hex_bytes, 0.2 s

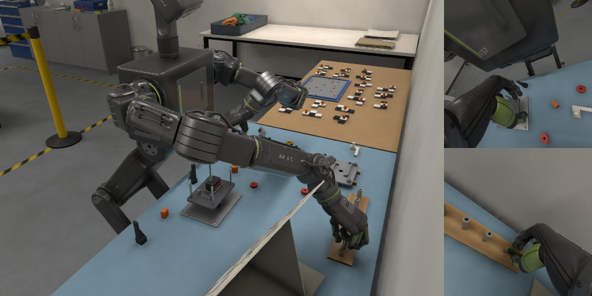R 303 632 620, 0 100 0, 87 0 -49, 17, tips 15 31 124, 24 63 126, 6 63 125, -10 40 66, -21 39 60. L 24 516 938, 1 100 1, 100 -1 -8, 37, tips 15 -21 124, 23 -72 125, 6 -73 125, -10 -40 66, -21 -39 59. Base. Camera 673, -1 50 87, 100 2 0

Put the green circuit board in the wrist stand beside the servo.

800800800800800800E8C8028358008007B38008017C97FF8008008008008008008008008008008008009EB800800800800800800800800800800800800800800800800800800
